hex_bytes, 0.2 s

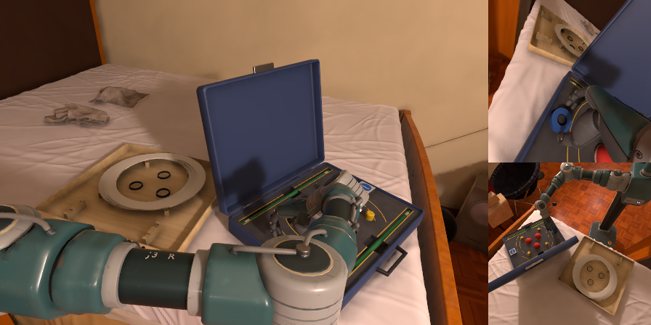R 128 572 564, -1 100 -1, -68 0 74, 55, tips 15 11 125, 24 81 126, 6 80 126, -10 43 56, -22 42 50. Base. Camera 648, 2 53 85, 100 -4 0

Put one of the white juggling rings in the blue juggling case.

80980575580080080057F8007F080080081A8008008218008027E88368017E482F800800800
